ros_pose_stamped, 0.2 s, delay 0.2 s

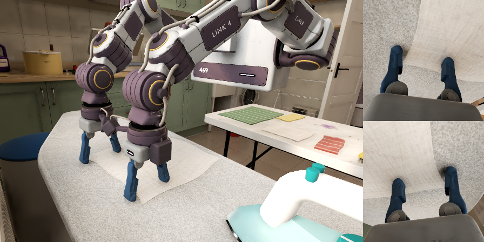R 473 -92 894, -1 0 -100, 100 -1 -1, 68. L 478 86 894, 0 0 -100, -100 1 0, 66. Base. Camera 708 357 1135, -72 -62 -31, -66 75 4
right_pose: {position: {x: 0.4731, y: -0.0917, z: 0.8936}, orientation: {x: -0.712, y: -0.702, z: 0.003, w: 0.002}}
right_gripper: {position: 0.0678}
left_pose: {position: {x: 0.4780, y: 0.0859, z: 0.8938}, orientation: {x: 0.704, y: -0.710, z: -0.003, w: 0.000}}
left_gripper: {position: 0.0662}
base: {forward: 0.0000, left: 0.0000, turn_left: 0.000}

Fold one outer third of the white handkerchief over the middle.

right_pose: {position: {x: 0.4711, y: -0.0915, z: 0.8922}, orientation: {x: -0.712, y: -0.702, z: 0.000, w: 0.001}}
right_gripper: {position: 0.0243}
left_pose: {position: {x: 0.4758, y: 0.0861, z: 0.8920}, orientation: {x: 0.704, y: -0.710, z: -0.001, w: -0.002}}
left_gripper: {position: 0.0242}
base: {forward: -0.0001, left: 0.0001, turn_left: 0.000}
